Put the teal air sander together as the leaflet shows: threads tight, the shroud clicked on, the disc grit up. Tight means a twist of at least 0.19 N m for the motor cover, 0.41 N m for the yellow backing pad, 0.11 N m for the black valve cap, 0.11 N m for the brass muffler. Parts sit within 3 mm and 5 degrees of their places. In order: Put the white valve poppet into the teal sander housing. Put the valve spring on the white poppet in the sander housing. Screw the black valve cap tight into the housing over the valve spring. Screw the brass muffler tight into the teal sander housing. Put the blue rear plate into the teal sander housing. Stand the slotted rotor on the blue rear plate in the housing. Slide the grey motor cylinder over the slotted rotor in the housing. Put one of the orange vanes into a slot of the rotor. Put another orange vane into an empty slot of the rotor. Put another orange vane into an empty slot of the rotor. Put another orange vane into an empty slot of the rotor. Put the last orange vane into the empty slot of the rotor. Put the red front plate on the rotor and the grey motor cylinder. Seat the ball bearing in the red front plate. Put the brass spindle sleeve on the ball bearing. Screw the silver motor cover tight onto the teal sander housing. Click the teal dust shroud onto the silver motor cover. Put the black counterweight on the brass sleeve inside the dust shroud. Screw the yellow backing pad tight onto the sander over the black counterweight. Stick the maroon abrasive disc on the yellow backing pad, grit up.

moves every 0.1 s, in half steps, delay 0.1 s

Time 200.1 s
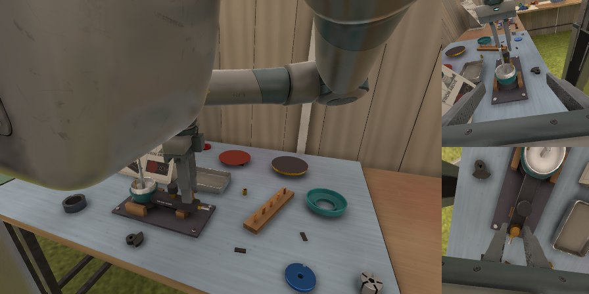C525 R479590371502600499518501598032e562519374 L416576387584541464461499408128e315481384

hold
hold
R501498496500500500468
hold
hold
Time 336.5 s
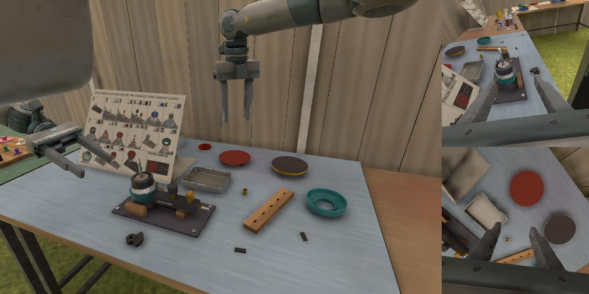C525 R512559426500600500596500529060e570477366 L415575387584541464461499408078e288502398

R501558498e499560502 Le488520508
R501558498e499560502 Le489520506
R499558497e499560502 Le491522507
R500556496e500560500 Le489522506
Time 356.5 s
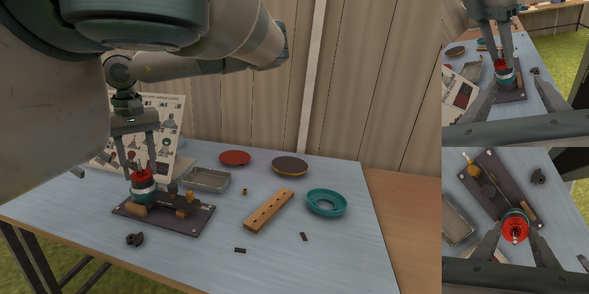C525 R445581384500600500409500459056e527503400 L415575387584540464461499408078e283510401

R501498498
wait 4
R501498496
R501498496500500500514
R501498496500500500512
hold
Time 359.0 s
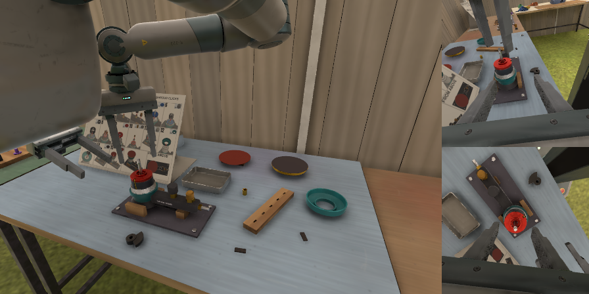C525 R445567384500600500409500459068e527490400 L415575387584540464461499408078e286507400

R501440496e500440500 Le514482493
R501442498e500442500 Le514482493
R501444498e500444500 L501498498e514480493
R501448498e500448500 Le514482493
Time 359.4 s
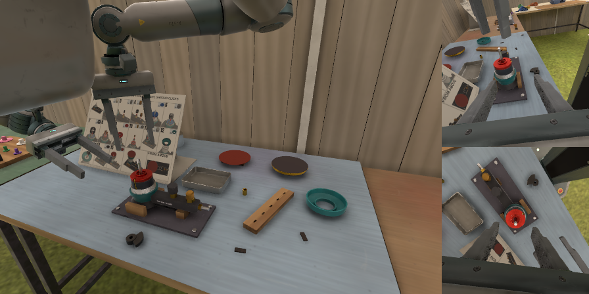C525 R445558384500600500409500459068e527481400 L415575387584540464461499408078e288504399

R501454496e500454500 Le512484492
R501460496e500460500 L501498496e511486494
R501466496e500468500 Le509488495
R501474496 L501496496
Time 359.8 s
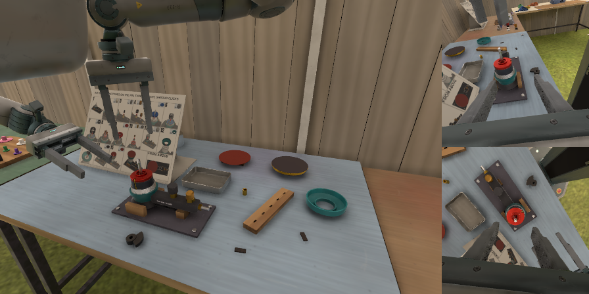C525 R445551384500600500409500459068e527474400 L415575387584540464461499408078e290501398

R501482498
R501490498
hold
hold
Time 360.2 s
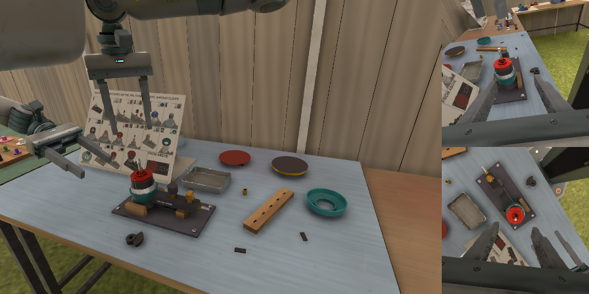C525 R445549384500600500409500459068e527471400 L415575387584540464461499408078e290500397

L501498498
R501498496
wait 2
R519506497500508500500
R538512496500516500503
R565524494500528500500
R587530493500536500493
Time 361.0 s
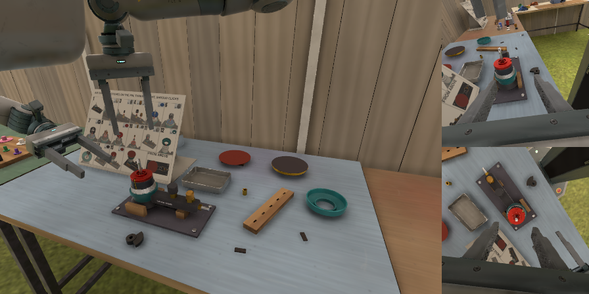C525 R447549384500600500408500461071e529471399 L415575387584540464461499408078e290500397

R599536494500542500500
R604538494500546500494
R605540495500548500500
R605540495500548500500
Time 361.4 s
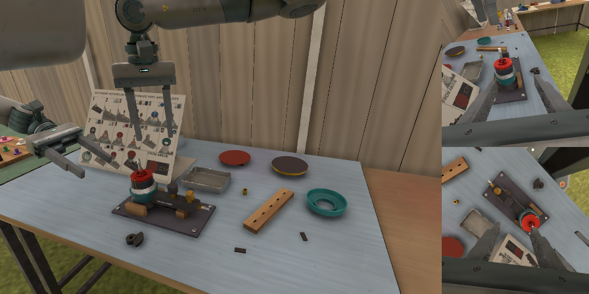C525 R460555384500600500402500481063e544475390 L416575387584540464461499408078e290500397

R608540493500548500500
R608538493503546499497
R607536491503546499500
R605536486501546498500e581504399
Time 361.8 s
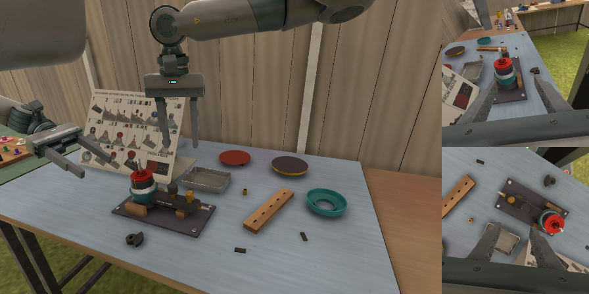C525 R476561383500600500400500506060e560478376 L415575387584541464461499408078e290500397

R599534479500546500500
R593534472500548500497
R588534462500548500507
R583532453500548500500
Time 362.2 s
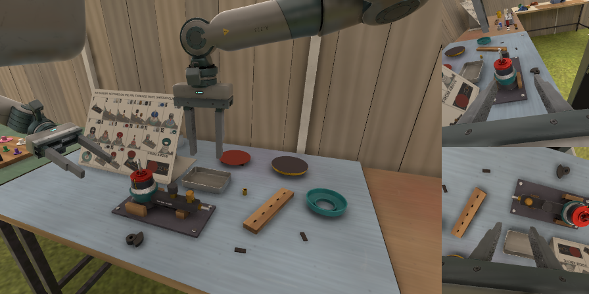C525 R492566381500600500405500530057e572480360 L415575387584540464461499408078e290500397

R580530446500546500500
R578528445501546498497
R575528442501546498500
R575528442501548498500
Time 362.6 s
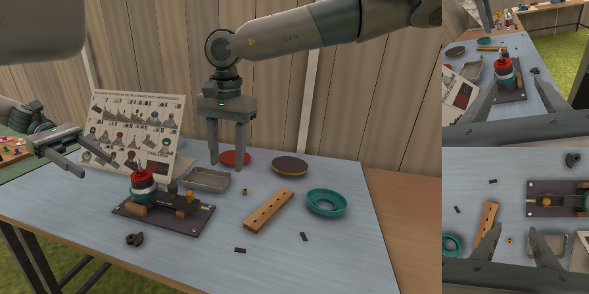C525 R504571374499600500415500553054e580481343 L415575387584540464461499408078e290500397

R574528439500548500500
R574528439500548500497e533488390
R573528441500546500500
R574528439500546500500
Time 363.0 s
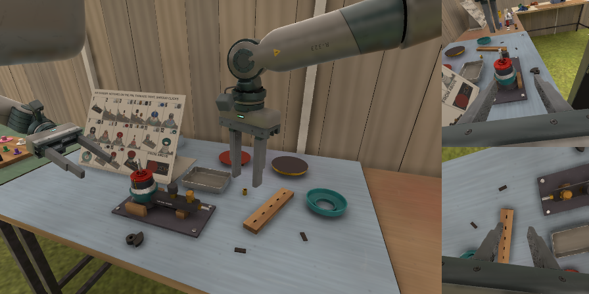C525 R515576365500600500431500572051e586481326 L416575387584541464461499408078e290500397

R574528439500546500500
R572528438500546500497
R571528436501546498507
R569528430501548498500
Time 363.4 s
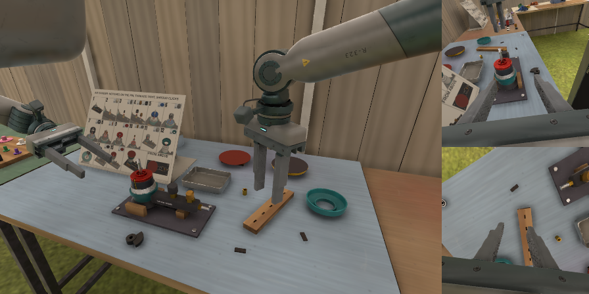C525 R526580356499600500450500587048e589479310 L416575387584541464461499408078e290500397

R563528422500548500500
R559526416500548500497
R552526407500546500507
R548526401500546500500
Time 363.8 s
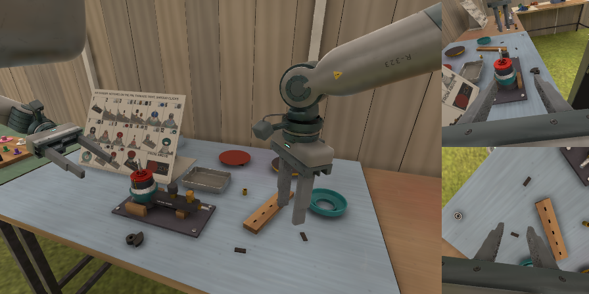C525 R536585346499600500474500596045e589476294 L416575387584541464461499408078e290500397

R543526397500546500500
R541526396500548500497
R540526393500548500507
R538526393500546500500
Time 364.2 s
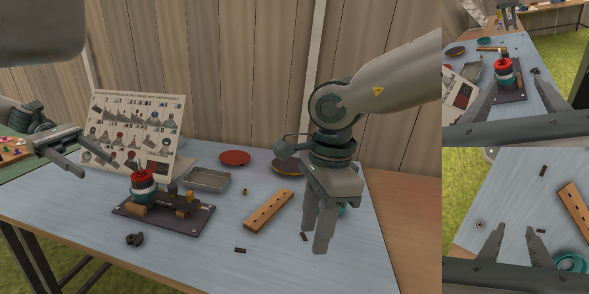C525 R544589331499600500498500600042e588470279 L416575387584541464461499408078e290500397

R537532396500544500500
R533538406501540498500
R524548428501530498500
R515550452500520500503
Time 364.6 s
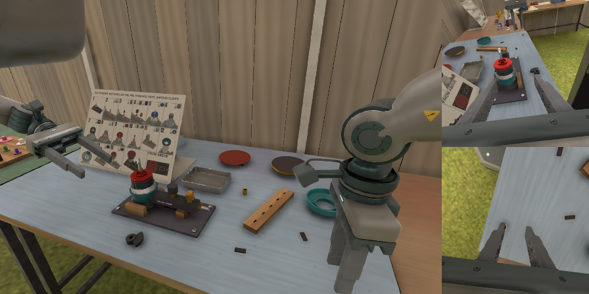C525 R550594315499600500522500598042e586465269 L416575387584541464461499408078e290500397

R506540474
R502524490500504500495
hold
hold
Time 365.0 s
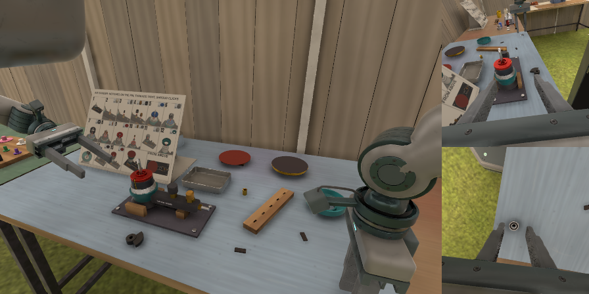C525 R551601310499600501530500595040e586467269 L416575387584541464461499408078e290500397

hold
R499498497
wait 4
R498498499
hold
hold
R498502499500500500503
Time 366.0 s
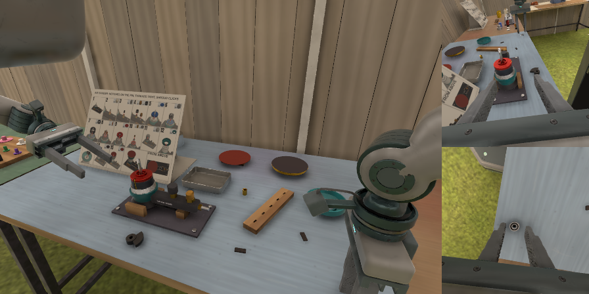C525 R551601309500600500530500595040e586467269 L416575387584541464461499408078e290500397

R496506499
R497510497500500500494
R497512497
R497514497
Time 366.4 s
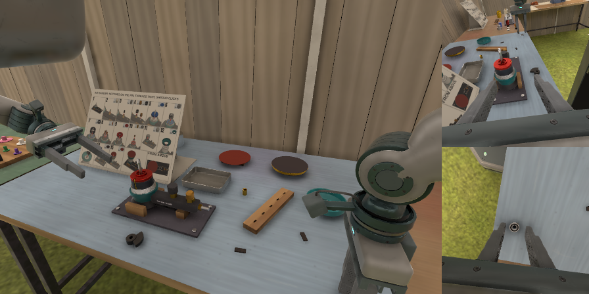C525 R551602309500600500530500595037e586468270 L416575387584541464461499408078e290500397

R496514499500500500495
R496514499
R496514499
R497510497
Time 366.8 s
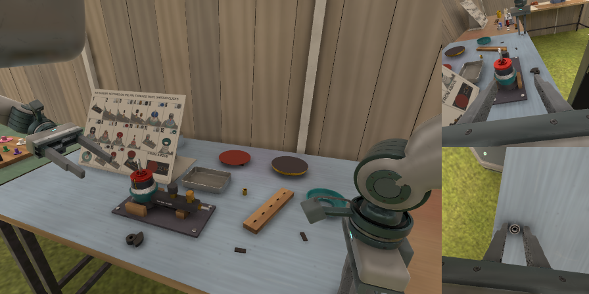C525 R551604309500600500530500595032e586469271 L416575387584541464461499408078e290500397

hold
R499502497
hold
hold
R498500499500500500496
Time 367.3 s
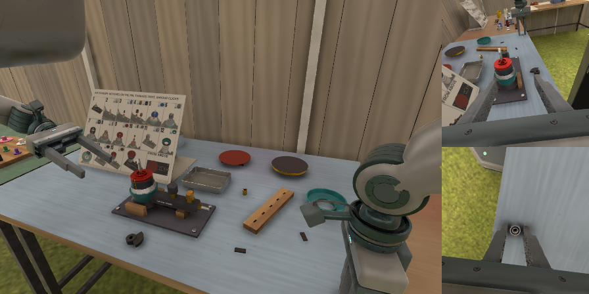C525 R551606309500600500530500595032e586470272 L416575387584541464461499408078e290500397

hold
R499500497500500500494
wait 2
R501500498500500500494
hold
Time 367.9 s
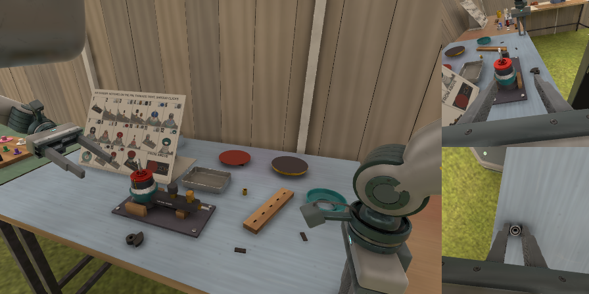C525 R551606309500600500530500595021e586470272 L416575387584541464461499408078e290500397

R500498500500500500494
hold
R498498499
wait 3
R497478501
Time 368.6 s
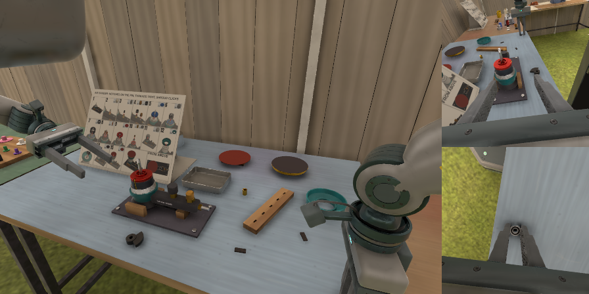C525 R551606309500600500530500595021e586470272 L416575387584541464461499408078e290500397

R498454506
R494430521
R487418538
R478424567
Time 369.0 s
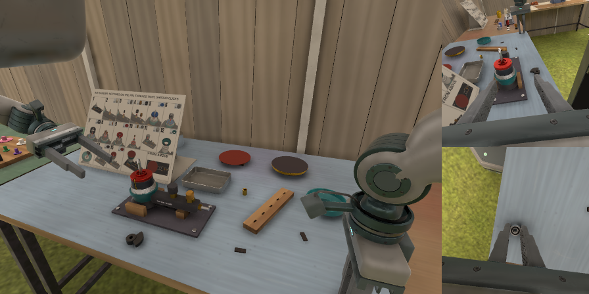C525 R551601310500600500530500595021e586467270 L416575387584541464461499408078e290500397

R468436591
R463450610e515528564
R460456617
R459458619
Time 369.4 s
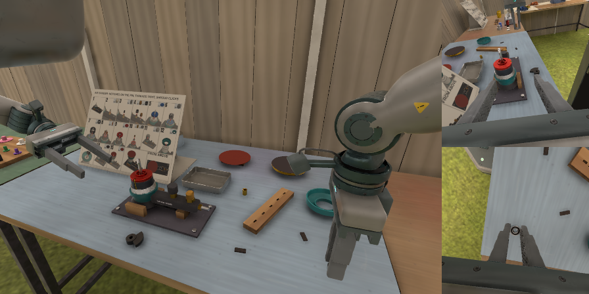C525 R547591322500600500530500595021e587467272 L416575387584541464461499408078e290500397

R458458617
R451458612501500498500
R443460606
R433460603
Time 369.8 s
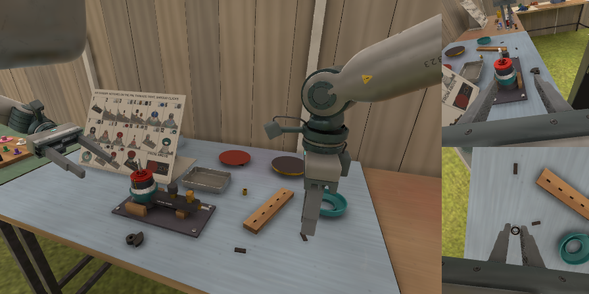C525 R541585340500600500530500595021e589473286 L416575387584541464461499408078e290500397

R422460598
R414460593e490538634
R404460585
R401460581
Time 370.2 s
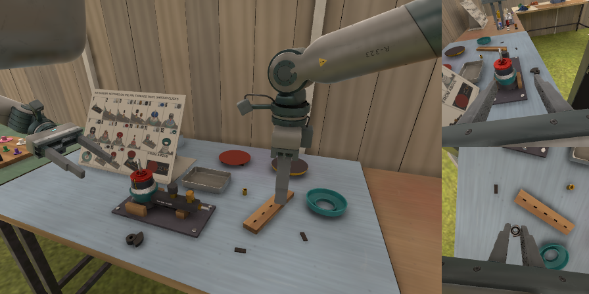C525 R530579355500600500530500595021e589479304 L416575387584541464461499408078e290500397

R398460578
R396460577
R395460575e452528647
R394462572
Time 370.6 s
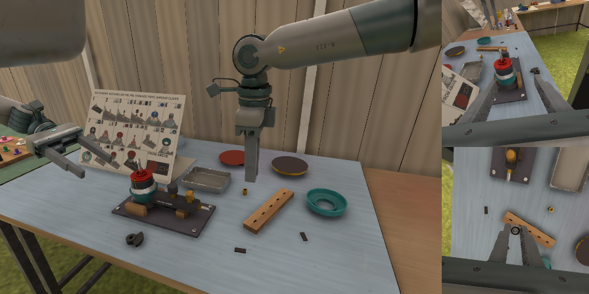C525 R515573368500600500530500595021e585485325 L416575387584541464461499408078e290500397

R395464568
R391468558
R386472547
R380476532e414528623
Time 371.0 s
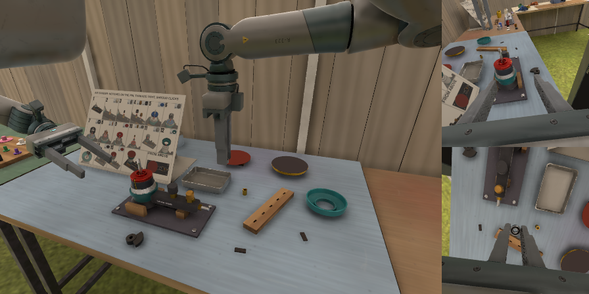C525 R499568379500600500530500595021e576489347 L416575387584541464461499408078e290500397

R376480520
R370484508
R368488501
R366490496
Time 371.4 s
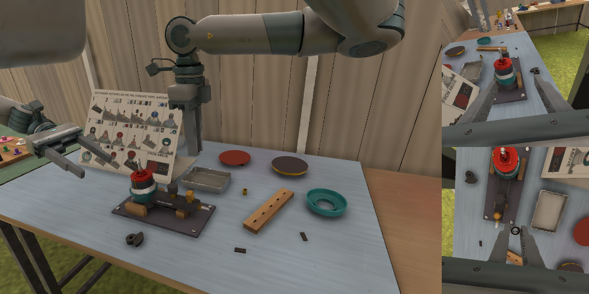C525 R481564384501600500530500595021e563494365 L415575387584541464461499408078e290500397

R364490495
R365492494
R371494494
R395506495
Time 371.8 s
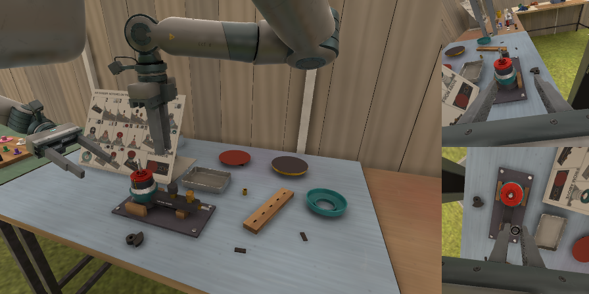C525 R460563384501600500530500595021e544500380 L415575387584541464461499408078e290500397

R422516495
R454518497
hold
hold
